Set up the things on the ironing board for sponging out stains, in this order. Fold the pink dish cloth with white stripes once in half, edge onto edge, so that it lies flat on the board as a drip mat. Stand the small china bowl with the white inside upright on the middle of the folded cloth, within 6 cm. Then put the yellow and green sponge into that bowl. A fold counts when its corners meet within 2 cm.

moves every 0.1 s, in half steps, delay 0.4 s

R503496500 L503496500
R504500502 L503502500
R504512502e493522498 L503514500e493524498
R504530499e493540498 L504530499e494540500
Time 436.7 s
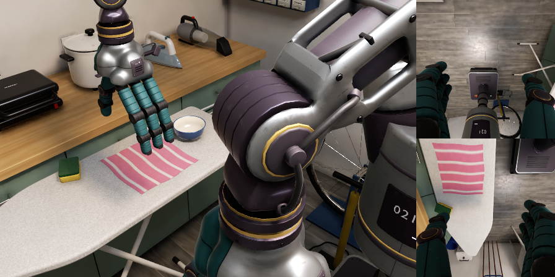C534 R448639474501600500571499430202t500381732i537616735m500616735r463616735e536485496 L515633320500600500429500570202t500620732i537383734m500383734r463383734e608493355

R504544499e490552498 L506544500e493552498
R503550500e487552498 L503550500e490554498
R503544500e490550498 L503546500e490550498
R503538500e493546498 L503538500e493548498
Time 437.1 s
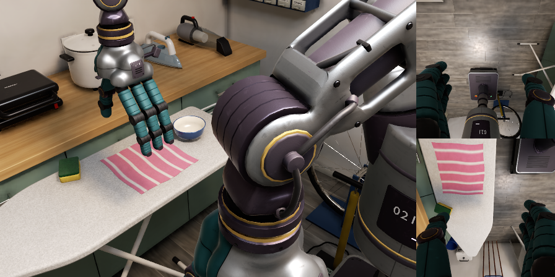C534 R448642474501600500571499430202t500381732i537616735m500616735r463616735e535486496 L515635320500600500429500570202t500620732i537383734m500383734r463383734e607494355

R503532500e496544498 L503534500e496546498
R506534500e494546500 L506534500e494548500
R504538499e493548498 L506538500e494548500
R503538500e493548498 L503536500e494548500
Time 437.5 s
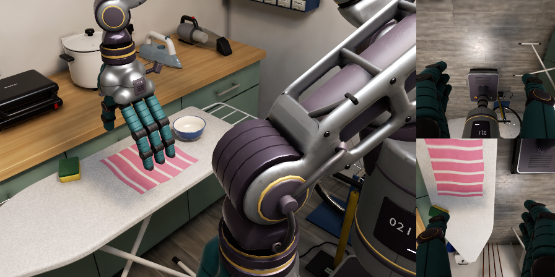C534 R448653474501600500571499430202t500381732i537616735m500616735r463616735e535496496 L514646320500600500429500570202t500620732i537383734m500383734r463383734e607504355

R503528500e499544499 L503528500e497546500
R503510500e499528499 L503512500e497530500
hold
hold
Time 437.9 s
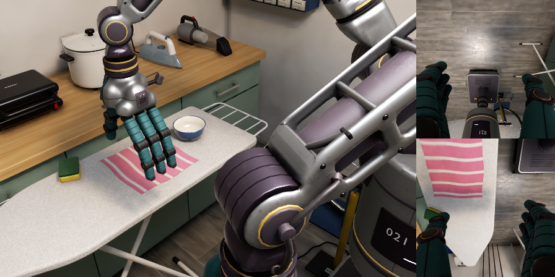C534 R449662474501600500571499430202t500381732i537616735m500616735r463616735e535505496 L515654320500600500429500570202t500620732i537383734m500383734r463383734e607513355

hold
hold
hold
Ri500506498r500506498
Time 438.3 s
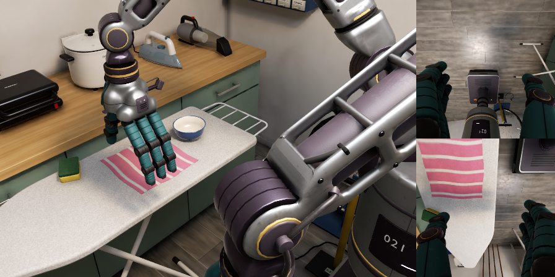C534 R448664474501600500571499430202t500381732i537616735m500616735r463616735e536510496 L515657320500600500429500570202t500620732i537383734m500383734r463383734e608518355

Ri500519492r500519492
Ri500527487r500527487
Ri500535479r500535479
Ri500525483r500525483
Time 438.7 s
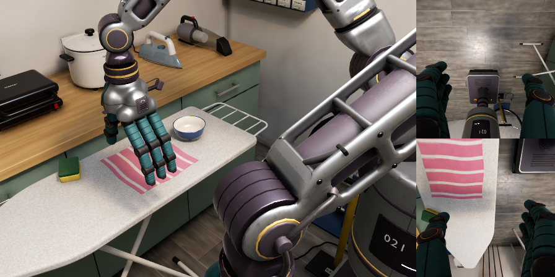C534 R448664474501600500571499430202t500381732i537617735m500616735r463617735e536510496 L515657320500600500429500570202t500620732i537383734m500383734r463383734e607518355

Ri500519485r500519485
hold
hold
hold
